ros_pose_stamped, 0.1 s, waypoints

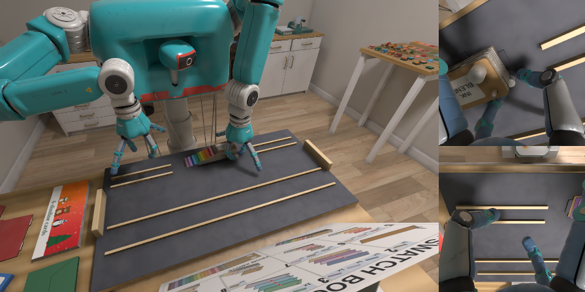R 345 -143 103, 0 0 -100, 71 71 0, 45, tips 0 -29 123, 96 0 108, 0 29 123, -96 0 108. L 374 138 35, -1 0 -100, -34 94 0, 21, tips 0 17 123, 103 0 102, 0 -17 123, -95 0 108. Base. Camera 825 -70 495, -72 23 -65, 31 95 -1
right_pose: {position: {x: 0.3455, y: -0.1431, z: 0.1032}, orientation: {x: 0.381, y: 0.924, z: 0.001, w: 0.000}}
right_gripper: {position: 0.0454}
right_thumb: {thumb_x: 0.0000, thumb_y: -0.0295, thumb_z: 0.1229}
right_index: {index_x: 0.0962, index_y: 0.0000, index_z: 0.1084}
right_middle: {middle_x: 0.0000, middle_y: 0.0293, middle_z: 0.1234}
right_ring: {ring_x: -0.0961, ring_y: 0.0000, ring_z: 0.1082}
left_pose: {position: {x: 0.3744, y: 0.1383, z: 0.0350}, orientation: {x: 0.173, y: -0.985, z: -0.001, w: 0.003}}
left_gripper: {position: 0.0205}
left_thumb: {thumb_x: 0.0000, thumb_y: 0.0171, thumb_z: 0.1233}
left_index: {index_x: 0.1026, index_y: 0.0000, index_z: 0.1020}
left_middle: {middle_x: 0.0000, middle_y: -0.0168, middle_z: 0.1227}
left_ring: {ring_x: -0.0954, ring_y: 0.0000, ring_z: 0.1084}
base: {forward: 0.0000, left: 0.0000, turn_left: 0.000}

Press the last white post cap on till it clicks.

right_pose: {position: {x: 0.3451, y: -0.1435, z: 0.1042}, orientation: {x: 0.389, y: 0.921, z: -0.001, w: 0.001}}
right_gripper: {position: 0.0457}
right_thumb: {thumb_x: 0.0000, thumb_y: -0.0296, thumb_z: 0.1229}
right_index: {index_x: 0.0960, index_y: 0.0000, index_z: 0.1088}
right_middle: {middle_x: 0.0000, middle_y: 0.0300, middle_z: 0.1226}
right_ring: {ring_x: -0.0961, ring_y: 0.0000, ring_z: 0.1081}
left_pose: {position: {x: 0.3740, y: 0.1380, z: 0.0345}, orientation: {x: 0.170, y: -0.985, z: -0.003, w: 0.004}}
left_gripper: {position: 0.0210}
left_thumb: {thumb_x: 0.0000, thumb_y: 0.0172, thumb_z: 0.1232}
left_index: {index_x: 0.1028, index_y: 0.0000, index_z: 0.1019}
left_middle: {middle_x: 0.0000, middle_y: -0.0169, middle_z: 0.1226}
left_ring: {ring_x: -0.0972, ring_y: 0.0000, ring_z: 0.1065}
base: {forward: 0.0002, left: 0.0000, turn_left: 0.000}
